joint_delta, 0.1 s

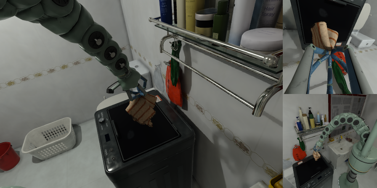R joints -42 15 -4 24 34 4 -25, 464 457 1170, 31 38 -87, 66 57 48, 2, tips 0 -12 189, 10 -3 189, 3 5 186, -2 3 186, -5 -2 187. Torso joints 416. Camera 324 -132 1612, 19 78 -59, 92 -36 -17

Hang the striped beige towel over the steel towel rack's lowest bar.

R500500499500501500501537t500531484i460513476m479472480r520473481l534511480
